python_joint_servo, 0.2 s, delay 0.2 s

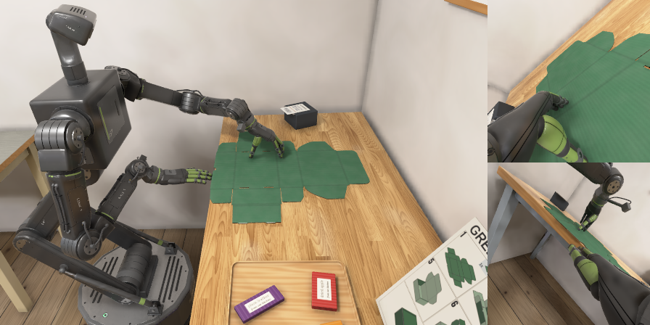R joints 0 20 -64 128 -33 -70 48, 304 21 736, 32 12 -94, 88 32 34, 30, tips 55 104 74, 27 144 97, 5 153 102, -17 145 97, -40 122 85. L joints 57 26 -57 85 32 -76 47, 607 134 817, 1 0 -100, -100 0 -1, 96, tips 15 12 123, 21 -106 124, 4 -107 125, -13 -107 122, -28 -104 102. Torso joints 350. Base. Camera 582 -1027 1543, -5 84 -55, 100 3 -5
right.servo_j([-0.006, 0.354, -1.114, 2.241, -0.569, -1.219, 0.846])
right.gripper.move(0.030)
right.move_thumb(0.055, 0.104, 0.074)
right.move_index(0.027, 0.144, 0.097)
right.move_middle(0.005, 0.153, 0.102)
right.move_ring(-0.017, 0.145, 0.097)
right.move_little(-0.040, 0.122, 0.085)
left.servo_j([0.994, 0.462, -0.988, 1.488, 0.551, -1.333, 0.817])
left.gripper.move(0.096)
left.move_thumb(0.015, 0.012, 0.123)
left.move_index(0.021, -0.106, 0.124)
left.move_middle(0.004, -0.107, 0.125)
left.move_ring(-0.013, -0.107, 0.122)
left.move_little(-0.028, -0.104, 0.102)
torso.move(0.350)
base.move(0.000, 0.000, 0.000)

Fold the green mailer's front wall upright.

right.servo_j([0.007, 0.351, -1.105, 2.243, -0.549, -1.223, 0.837])
right.move_thumb(0.056, 0.104, 0.074)
right.move_middle(0.005, 0.153, 0.103)
right.move_little(-0.040, 0.123, 0.085)
left.servo_j([0.994, 0.460, -0.989, 1.482, 0.557, -1.333, 0.812])
left.move_middle(0.004, -0.107, 0.126)
